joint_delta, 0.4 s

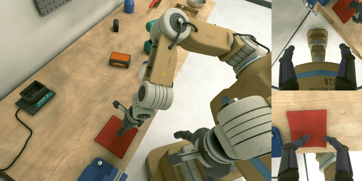R joints 111 14 -120 93 -72 7 -53, 453 -214 54, 17 -16 -97, -77 -63 -3, 40, tips 0 -29 146, 0 27 146. L joints 147 -14 -117 74 -63 63 -89, 347 5 277, 0 0 -100, 0 -100 0, 126, tips 0 75 146, 0 -74 147. Torso joints 504. Camera 536 38 709, -22 -52 -82, -96 27 9

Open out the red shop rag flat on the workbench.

R512532509512508585641501t500501500i500500500 L499500500500500499500500
